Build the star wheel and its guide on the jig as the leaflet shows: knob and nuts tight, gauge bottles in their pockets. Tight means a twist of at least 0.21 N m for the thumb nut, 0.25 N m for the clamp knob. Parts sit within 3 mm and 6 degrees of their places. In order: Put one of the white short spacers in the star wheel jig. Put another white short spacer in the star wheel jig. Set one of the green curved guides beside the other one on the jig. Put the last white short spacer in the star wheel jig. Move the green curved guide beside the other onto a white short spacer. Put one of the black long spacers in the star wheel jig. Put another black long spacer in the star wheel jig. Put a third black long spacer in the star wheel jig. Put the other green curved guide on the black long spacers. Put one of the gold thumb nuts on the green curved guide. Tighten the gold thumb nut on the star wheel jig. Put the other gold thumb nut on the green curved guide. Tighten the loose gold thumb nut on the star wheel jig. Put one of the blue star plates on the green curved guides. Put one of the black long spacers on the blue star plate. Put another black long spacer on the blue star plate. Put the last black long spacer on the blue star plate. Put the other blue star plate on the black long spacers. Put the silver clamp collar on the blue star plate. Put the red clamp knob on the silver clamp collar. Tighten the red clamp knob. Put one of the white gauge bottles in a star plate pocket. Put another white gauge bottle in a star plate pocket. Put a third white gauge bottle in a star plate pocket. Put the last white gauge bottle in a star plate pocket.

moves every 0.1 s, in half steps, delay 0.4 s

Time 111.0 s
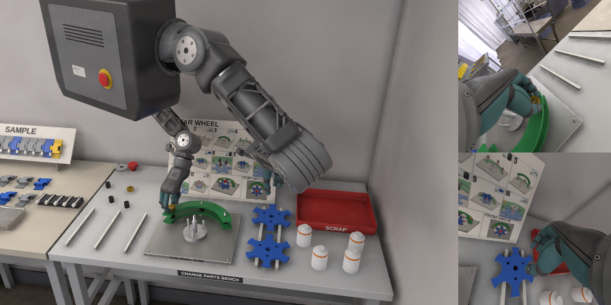C529 R536688528499600500560501580040t515519625i524574625m506574625r490540566e537604425 L451704526500600500542500591017t518462623i524432625m506429624r489457556e410614601

L508498494500512500500
L508498494500512500500
L508498494501510498500
L508498494499510498500
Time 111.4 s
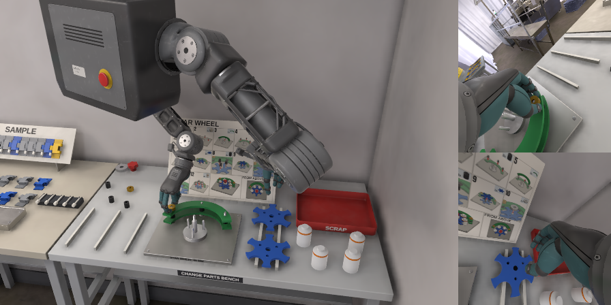C529 R536688528499600500560501580040t515519625i524574625m506574625r490540566e537604425 L451704526500600500549500587017t517463623i524432625m506429624r489457556e411614601

L508498494499512498500
L508498494500512500500
L508498494500512500500
L508498494499512498500e520494496
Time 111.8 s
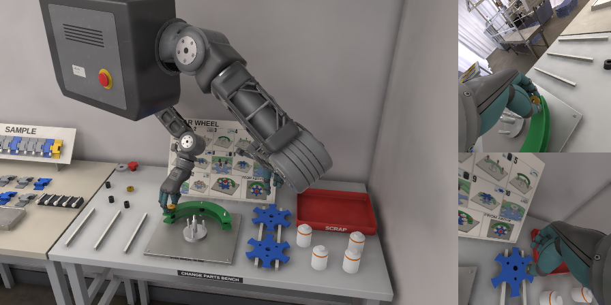C529 R536688528499600500560501580040t515519625i524574625m506574625r490540566e537604425 L452704526499600500555500583017t517463623i524432625m506429624r489457556e414614600

L508498494499512498500t493472486i498515495
L508498494500512500500
L508498494500512500500
L508498494499512498500
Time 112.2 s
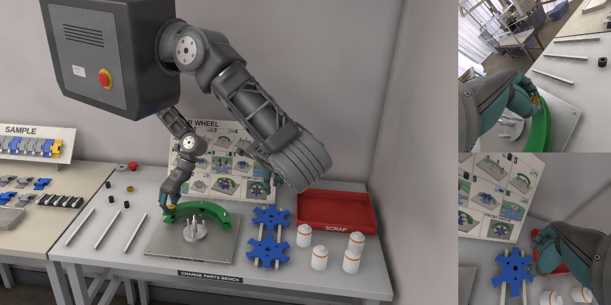C529 R536688528499600500560501580040t515519625i524574625m506574625r490540566e537604425 L452704526499600500563501578017t517463623i524432625m506429624r489457556e417614599

L508498494499512498500
L508498494501512498500
L508498494500512500500
L508498494498510499500
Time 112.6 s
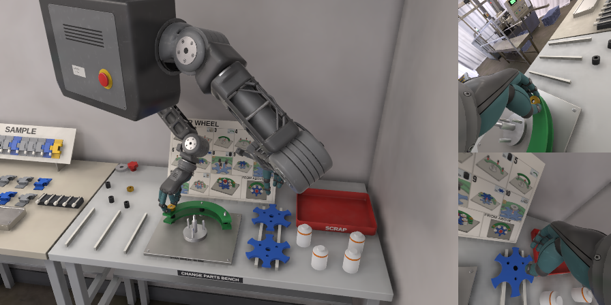C529 R536688528499600500560501580040t515519625i524574625m506574625r490540566e537604425 L452704526499600500569501573017t517462623i524433625m506428624r489457556e419613598

hold
L508498494501506498500
L508498494501506498500t493473487i498514496m501515495
hold
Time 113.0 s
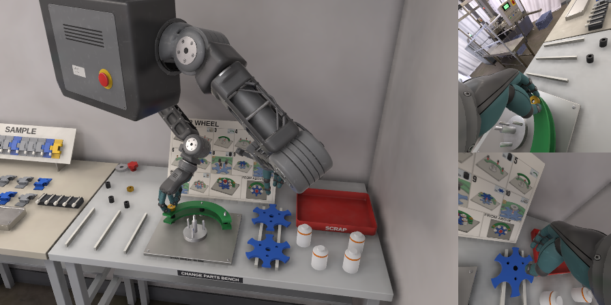C529 R536688528499600500560501580040t515519625i524574625m506574625r490540566e537604425 L452704526499600500574500568017t517462623i524433625m505428624r489457556e421613597

L508498494498504499500
L508498494498506499500
hold
L508498494501504498500
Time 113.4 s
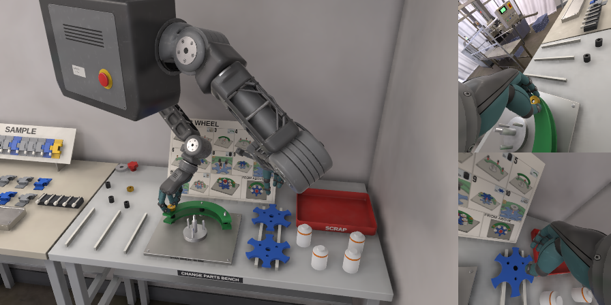C529 R536688528499600500560501580040t515519625i524574625m506574625r490540566e537604425 L452704526499600500576500565017t517462623i524433625m506428624r489457556e422613596

L508498494501506498500
hold
L508498494499506498500
hold
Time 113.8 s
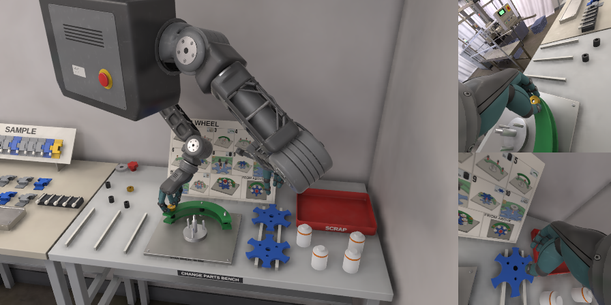C529 R536688528499600500560501580040t515519625i524574625m506574625r490540566e537604425 L452704526499600500578501563017t517462623i525433625m506428625r489457556e423613595

L508498494500504500500
L508498494500506500500
Lt492473487
L508498494499504498500e499506496
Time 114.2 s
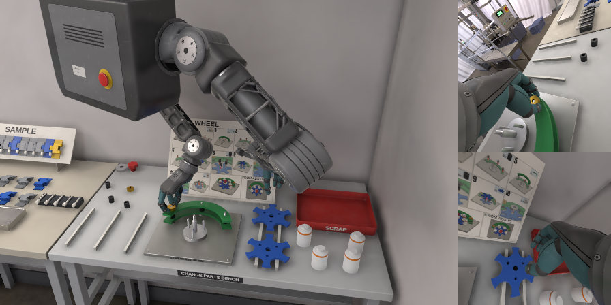C529 R536688528499600500560501580040t515519625i524574625m506574625r490540566e537604425 L452704526499600500579501561017t517462623i525433625m506428625r489457556e423613595

L508498494499506498500e497508495
Le500506494
L508498494499506498500
hold
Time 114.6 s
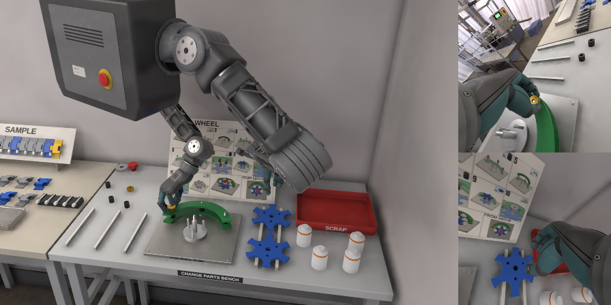C529 R536688528499600500560501580040t515519625i524574625m506574625r490540566e537604425 L452704526499600500581501559017t517462623i525433625m506428625r489457556e424613595

L508498494500504500500
L508498494500506500500e500506492
Le498508493
L506498493499506498500
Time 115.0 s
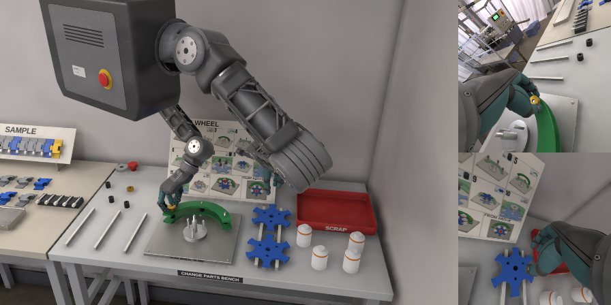C529 R536688528499600500560501580040t515519625i524574625m506574625r490540566e537604425 L452704526499600500583501556017t517462623i525432625m506428625r489457556e423614594

Lt491474486i497515495
L508498494499506498500
hold
L509498492500506500500
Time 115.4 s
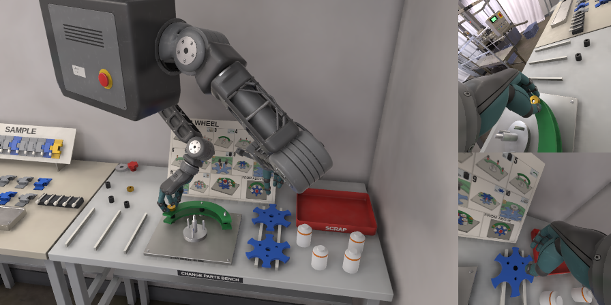C529 R536688528499600500560501580040t515519625i524574625m506574625r490540566e537604425 L452704526499600500584501554017t517462623i525432625m506428625r489457556e423615593

hold
L509498492499508498500
L509498492499510498500
L509498492499510498500
